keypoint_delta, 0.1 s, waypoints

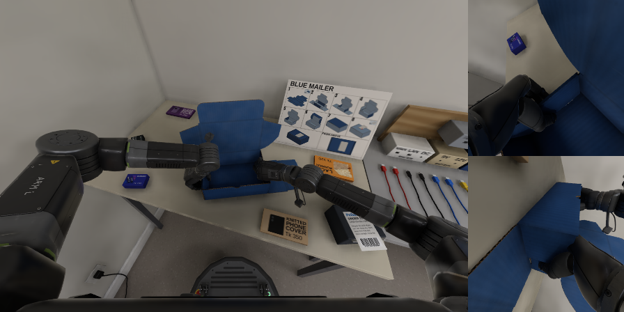R 118 570 417, -10 58 81, -99 2 -13, 0, tips 16 37 125, 26 49 125, 4 50 124, -13 48 122, -27 48 109. L -132 586 367, 24 96 15, 97 -23 -8, 15, tips 17 -19 124, 26 -51 126, 3 -48 126, -13 -47 121, -27 -49 109. Base. Head 0 49. Camera 1410, 0 76 65, 100 0 0

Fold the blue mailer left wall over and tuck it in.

R502511498498495504498495504t502527489i493486493m501495497r501496498l501499500 L500503496491499511519493510t500491499i493517493m501506497r500500500l500499500 B500500500 E500500
